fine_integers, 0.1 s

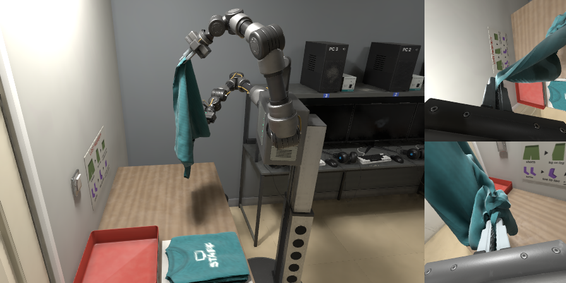R 463 -184 456, 41 74 -52, 84 -53 -9, 6. L 510 56 868, 70 -16 -70, -66 21 -72, 3. Base. Camera 332 1342 1025, 3 -92 -39, -100 -4 2
46255,-18449,45614,-20868,-10901,-10990,628,51004,5640,86847,-14990,20071,-8133,265,0,0,0

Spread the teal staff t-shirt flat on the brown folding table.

46200,-15779,44979,-19470,-11321,-12028,437,51263,3453,89252,-14045,19455,-8390,0,1,1,0
